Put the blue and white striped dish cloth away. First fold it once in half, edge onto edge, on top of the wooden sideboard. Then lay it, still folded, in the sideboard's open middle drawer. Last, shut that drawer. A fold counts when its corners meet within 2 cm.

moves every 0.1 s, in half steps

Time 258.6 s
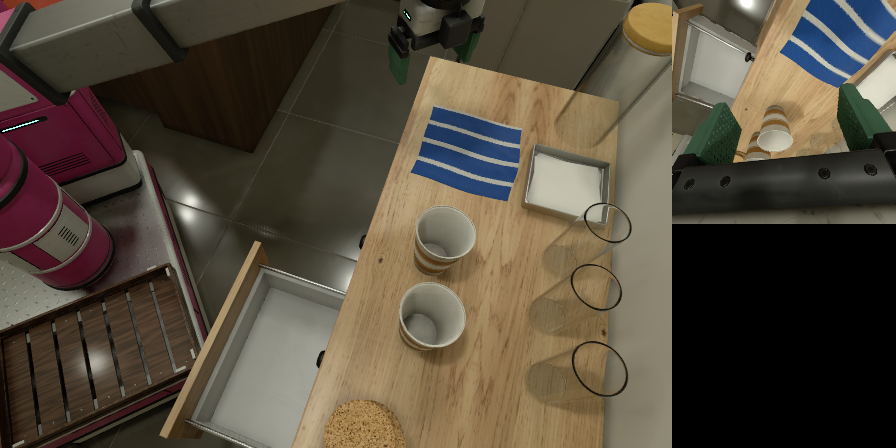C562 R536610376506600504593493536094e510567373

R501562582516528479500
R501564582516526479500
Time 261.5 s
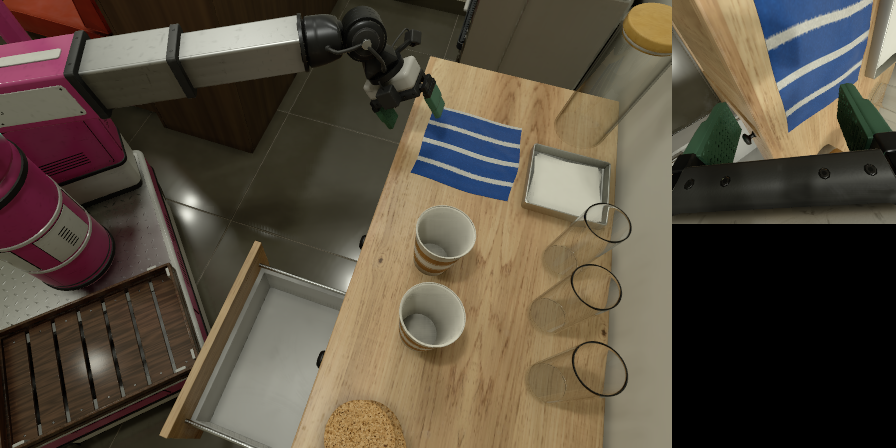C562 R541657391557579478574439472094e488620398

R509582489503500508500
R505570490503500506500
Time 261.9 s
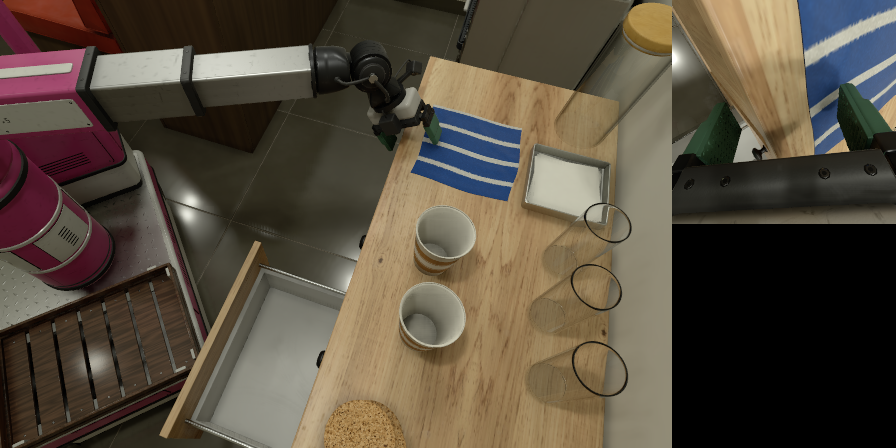C562 R542673389553582480577443471094e491633396

R500512500
hold
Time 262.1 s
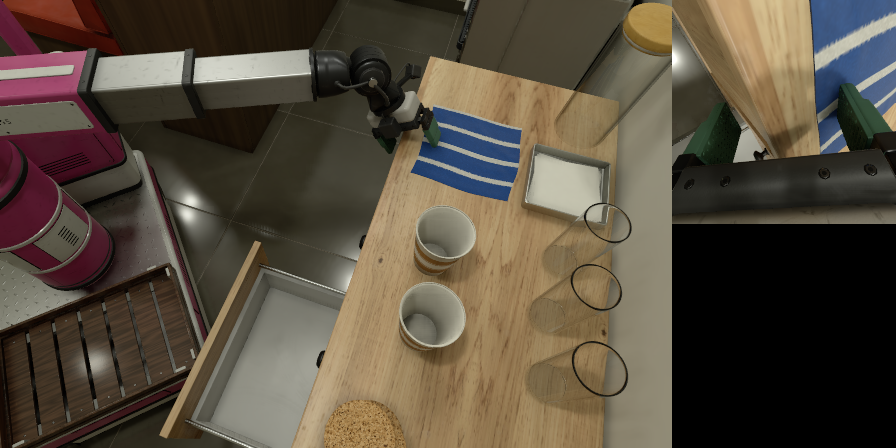C562 R542674389554582480577443471094e491634396

hold
R480502506
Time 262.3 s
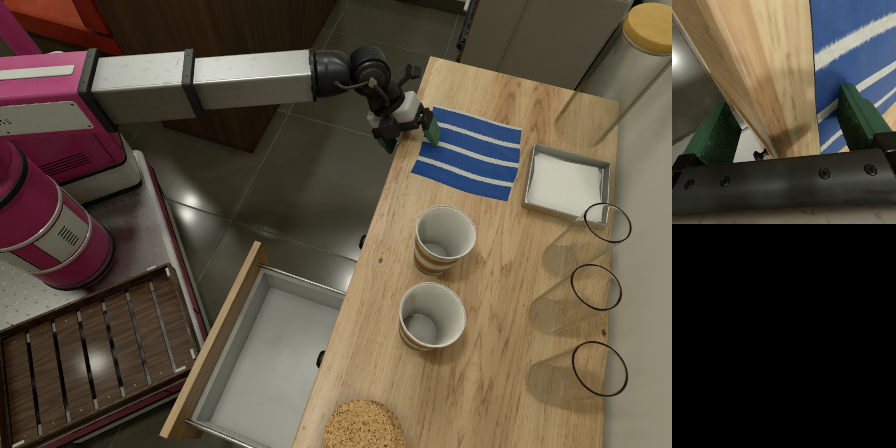C562 R543674389554582479576442471094e491634396

R463502513
R451502516
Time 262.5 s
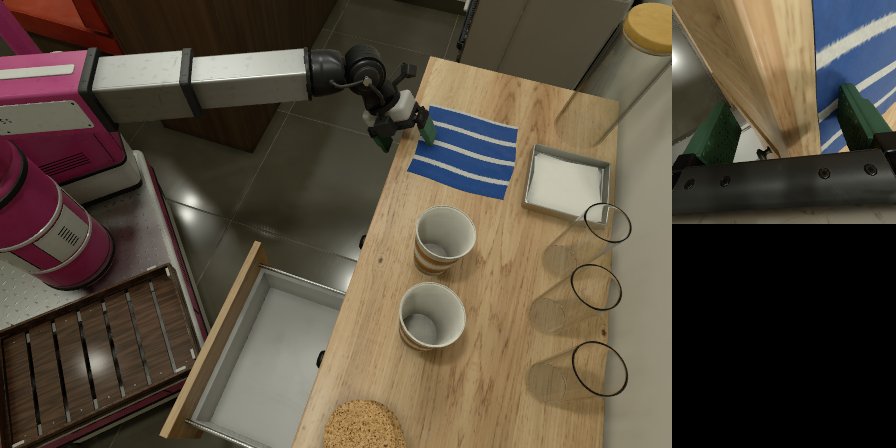C562 R539674390554581479576442471094e488634397

R453502516
R453502516
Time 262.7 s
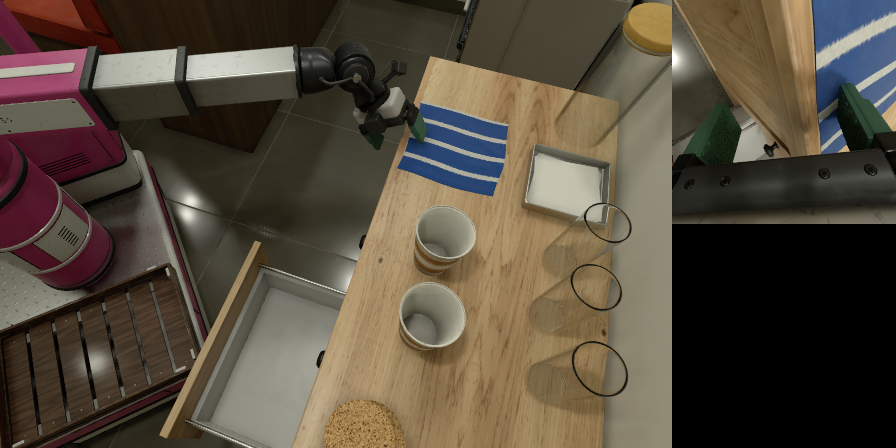C562 R535674392555581479576442472094e483634398

R455502516
R469502509
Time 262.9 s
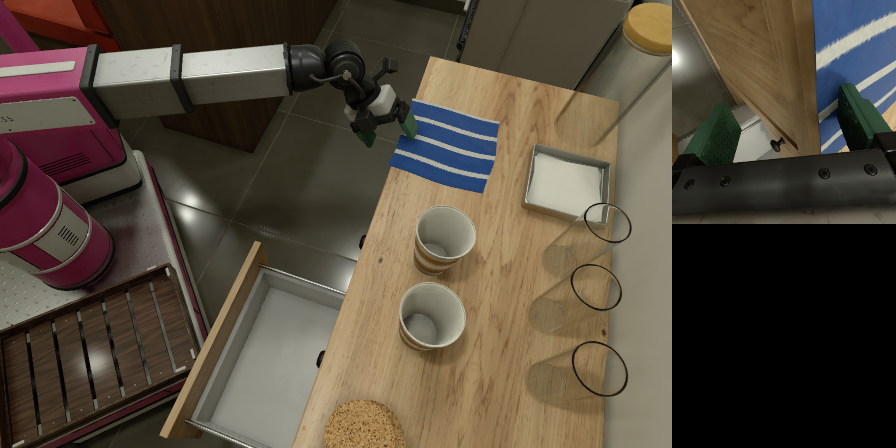C562 R530674393555581479576442471094e479634400

R486498503502500502500
R500484498497500492500
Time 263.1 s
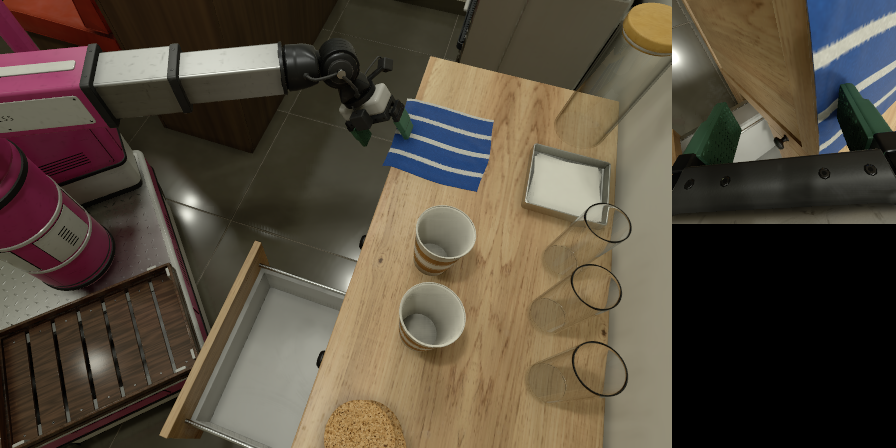C562 R529674394555581479576442471094e477634400

R506470497492500483494
R511470493490500473500
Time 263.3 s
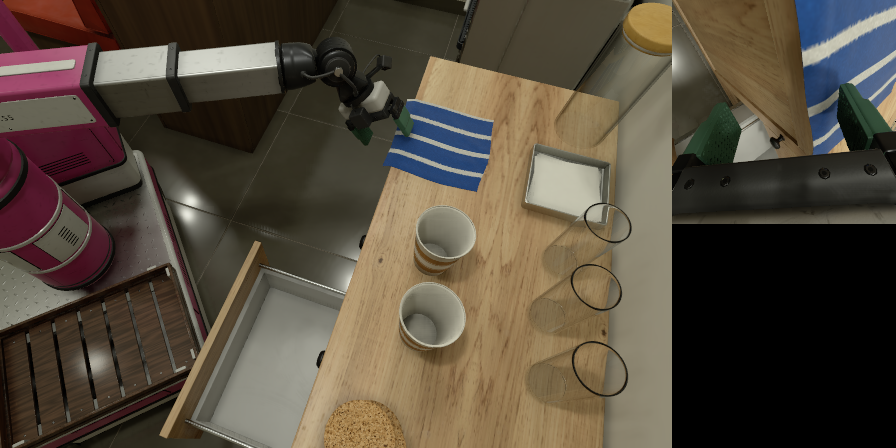C562 R530672394559577477572437473088e476634401

R517482490489500469496
R517492490487500467500
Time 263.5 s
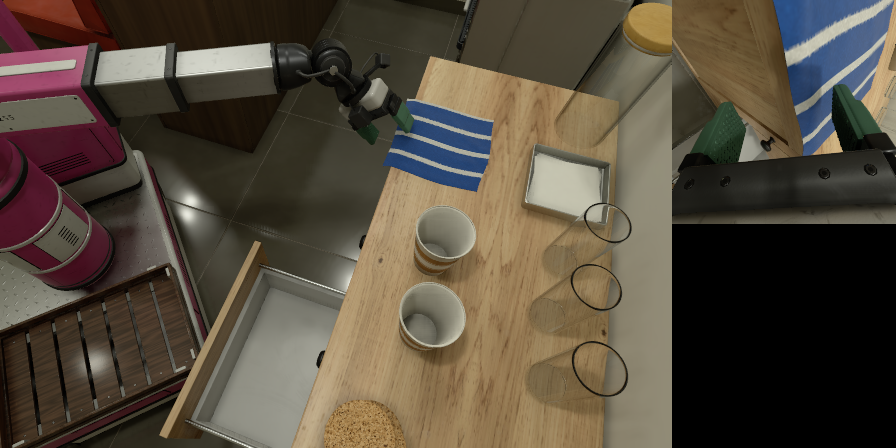C562 R531670393567569475565428476084e474636401

R517492492487500465494
R515492493487500465500
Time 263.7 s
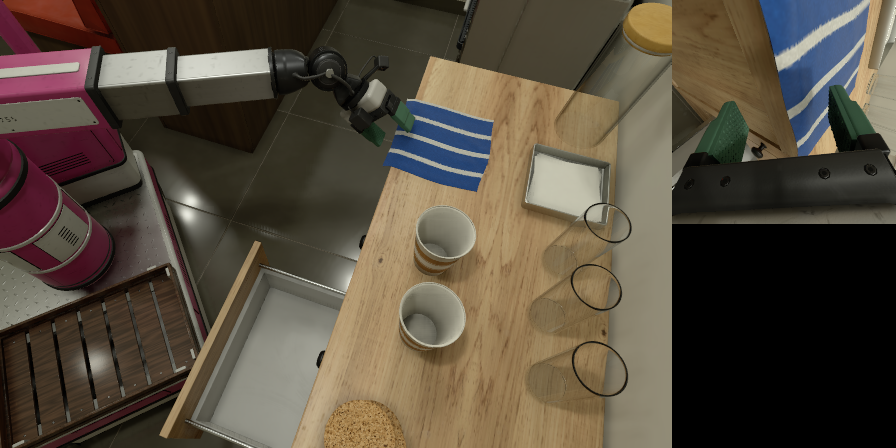C562 R533669392575559471555419479078e472640402

R515492493487500467481
R515492493487500467500
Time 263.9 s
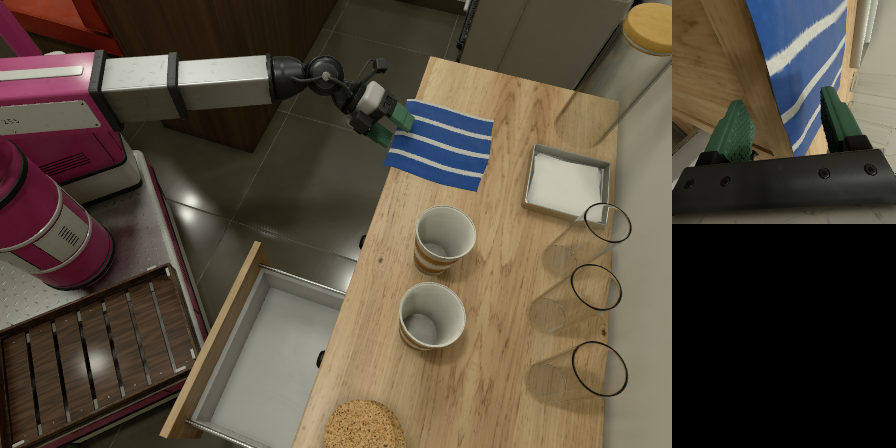C562 R535669392580551470548414482065e470644403

R513490493489500467481
R502476498492500477500
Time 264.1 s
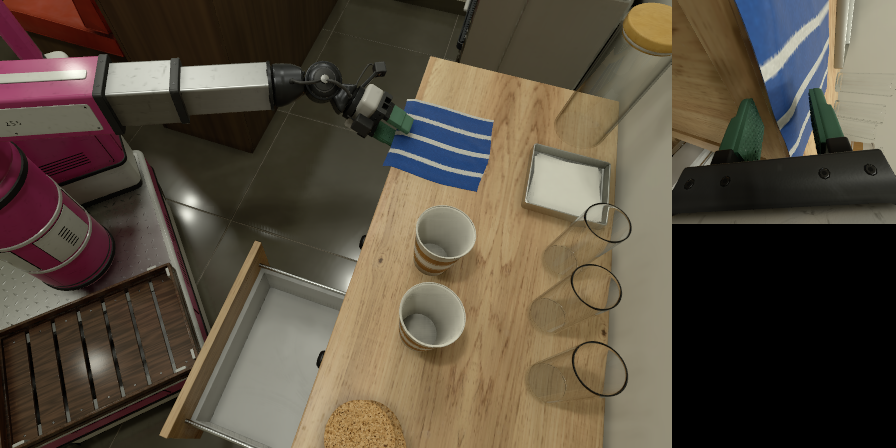C562 R537668391587537467535407487040e470648403

R492468501495500486480
R490478503
